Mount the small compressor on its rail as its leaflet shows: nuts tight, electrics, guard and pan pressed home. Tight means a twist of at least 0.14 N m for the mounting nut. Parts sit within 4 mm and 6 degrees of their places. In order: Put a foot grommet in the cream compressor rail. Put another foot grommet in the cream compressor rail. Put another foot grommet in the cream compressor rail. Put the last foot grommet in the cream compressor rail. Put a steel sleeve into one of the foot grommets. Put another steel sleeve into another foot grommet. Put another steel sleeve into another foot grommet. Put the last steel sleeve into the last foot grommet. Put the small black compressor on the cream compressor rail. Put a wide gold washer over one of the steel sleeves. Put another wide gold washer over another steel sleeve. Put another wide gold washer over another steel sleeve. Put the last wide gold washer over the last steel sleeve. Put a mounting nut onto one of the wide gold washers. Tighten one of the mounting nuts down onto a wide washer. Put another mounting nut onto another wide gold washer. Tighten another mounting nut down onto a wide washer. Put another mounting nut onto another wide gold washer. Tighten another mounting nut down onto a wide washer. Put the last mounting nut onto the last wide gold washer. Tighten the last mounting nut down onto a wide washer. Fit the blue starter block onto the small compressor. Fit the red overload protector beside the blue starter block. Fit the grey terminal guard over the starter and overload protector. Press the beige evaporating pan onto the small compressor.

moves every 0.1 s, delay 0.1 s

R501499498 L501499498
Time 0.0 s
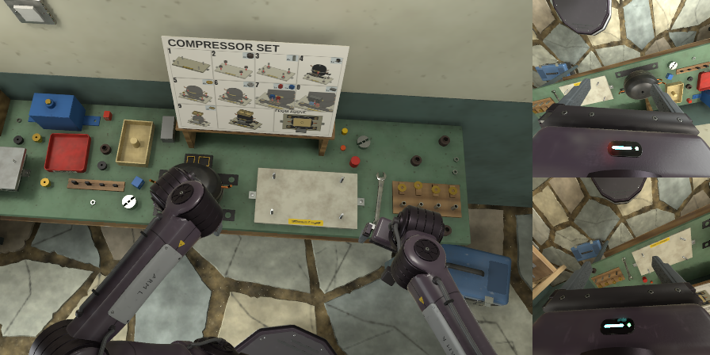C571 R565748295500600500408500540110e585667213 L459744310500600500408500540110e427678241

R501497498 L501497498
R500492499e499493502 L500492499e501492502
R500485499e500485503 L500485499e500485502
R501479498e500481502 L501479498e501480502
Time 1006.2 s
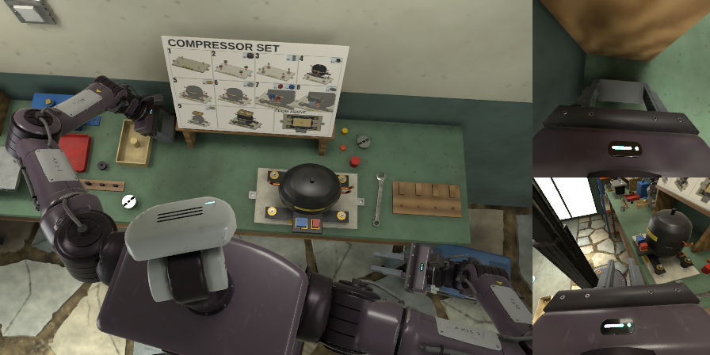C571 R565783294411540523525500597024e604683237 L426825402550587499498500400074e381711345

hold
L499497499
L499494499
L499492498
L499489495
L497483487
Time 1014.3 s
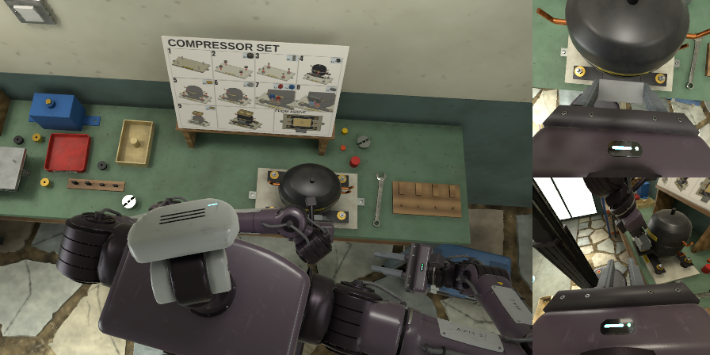C571 R565783294411540523525500597024e604683237 L528806326503586550600500494074e442761313

hold
L499500499
hold
L499501499
L499502499
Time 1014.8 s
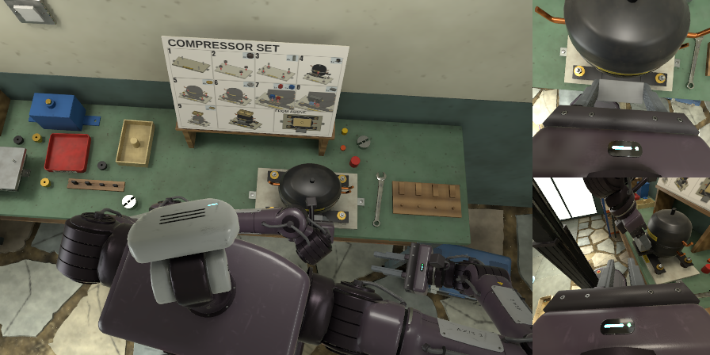C571 R565783294411540523525500597024e604683237 L528806326503586550600500494074e442761313

L499502499
L498502499
hold
L498501499
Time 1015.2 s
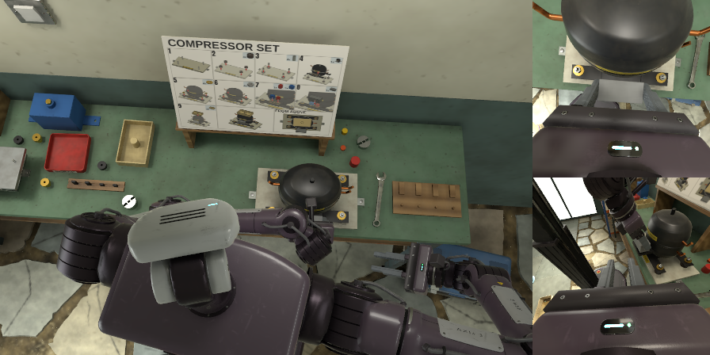C571 R565783294411540523525500597024e604683237 L528807326503586550600500494074e442761314

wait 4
L499500500
L499501500
hold
L499502499
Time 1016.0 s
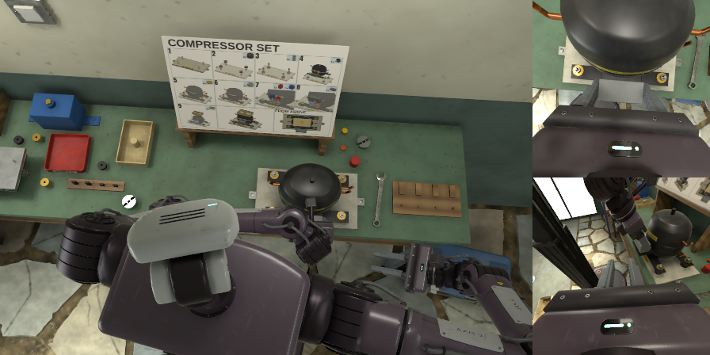C571 R565783294411540523525500597024e604683237 L528808326503586550600500494074e442761314

L499502499
L498502499
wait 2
L498503499
L498505499
L498506499
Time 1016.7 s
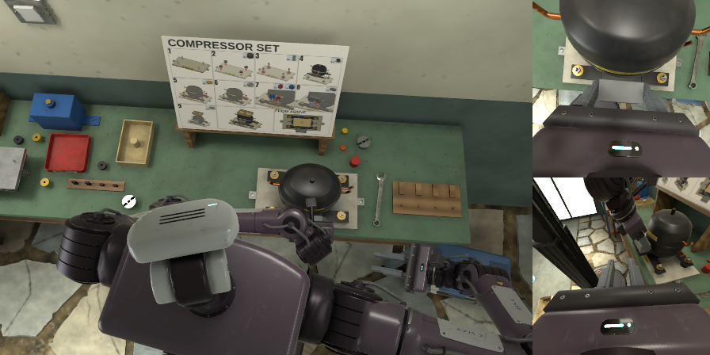C571 R565783294411540523525500597024e604683237 L528808326503586550600500494074e442760314

L498507499
L498509499
L498510499
L498512499
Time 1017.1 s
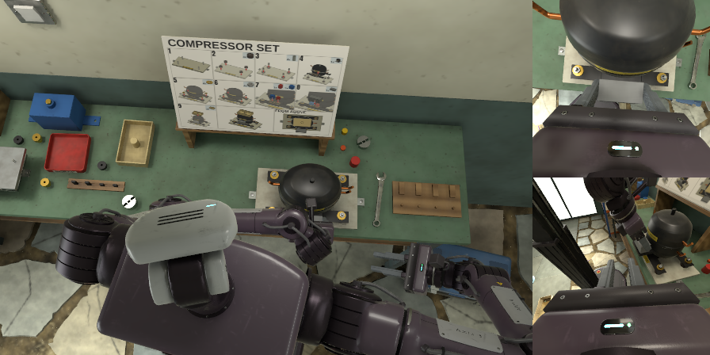C571 R565783294411540523525500597024e604683238 L528808326503586551600500494074e443760314

L498513499
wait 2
L498511499
L498510499
L498508499
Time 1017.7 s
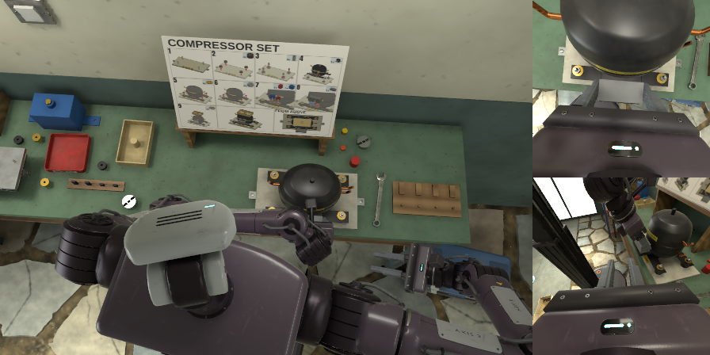C571 R565783294411540523525500597024e604683238 L528808326503586551600500494074e443760315

L498507499
L498505499
L498504499
L498502499
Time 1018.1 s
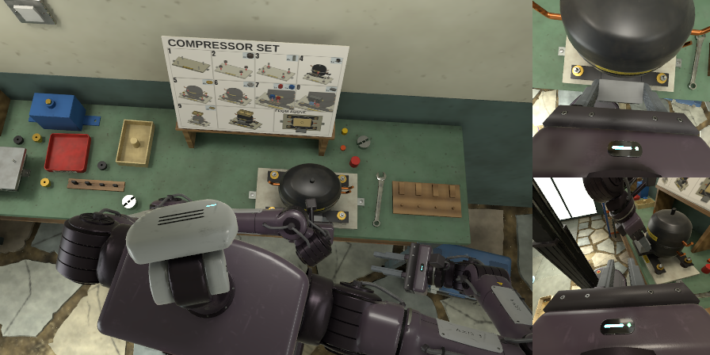C571 R565783294411540523525500597024e604683237 L528808326503586551600500494074e443760314

L498501499
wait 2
L498501499498500500509
L498501499498500500509
L499501499499500500509
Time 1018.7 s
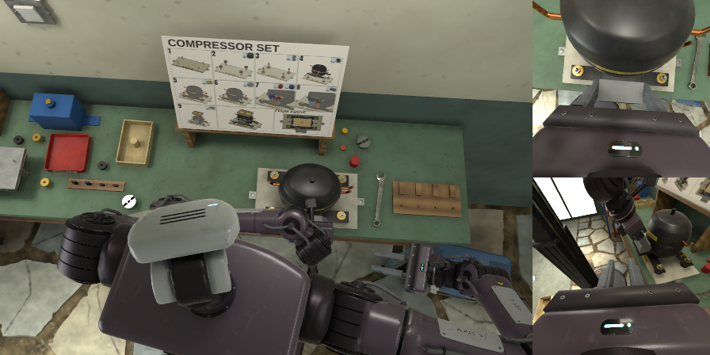C571 R565783294411540523525500597024e604683237 L528808326503586551600500494074e442760314

L499501499499500500509
L498501499499500500509
L498501499499500500509
L498501499499500500509
